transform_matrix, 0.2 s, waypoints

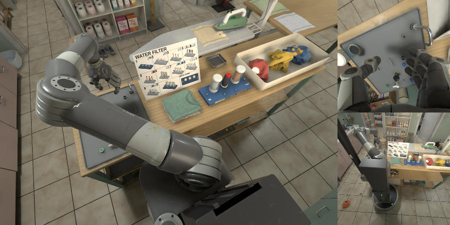R 676 184 178, 0 -1 -100, -44 -90 1, 69, tips 0 -47 176, 30 45 178, 0 45 178, -30 45 178. Base. Head -26 60. Camera 0 127 894, 45 -22 -87, -44 -90 0
matrix: 0.896 -0.443 -0.003 0.676 -0.443 -0.896 -0.011 0.184 0.002 0.012 -1.000 0.178; gripper: 0.069; thumb: 0.000 -0.047 0.176; index: 0.030 0.045 0.178; middle: 0.000 0.045 0.178; ring: -0.030 0.045 0.178
base: 0.000 0.000 0.000
head: -0.454 1.046

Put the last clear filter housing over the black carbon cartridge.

matrix: 0.985 0.172 0.005 0.724 0.172 -0.985 0.001 0.339 0.006 0.000 -1.000 0.164; gripper: 0.070; thumb: 0.000 -0.048 0.176
base: 0.000 0.000 -0.001
